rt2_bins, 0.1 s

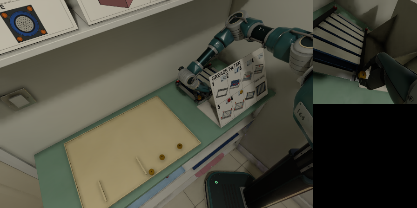R 304 -411 911, 0 0 -100, -93 -37 0, 11, tips 14 28 125, 16 65 126, 6 45 70, -10 41 62, -21 41 56. Base. Camera 479 275 1649, 8 -65 -76, -100 -5 -7

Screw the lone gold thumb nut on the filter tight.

0 128 128 128 128 128 128 211 128 126 128 128 130 128 128 128 128 128 128 128 128 128 128 128 128 128
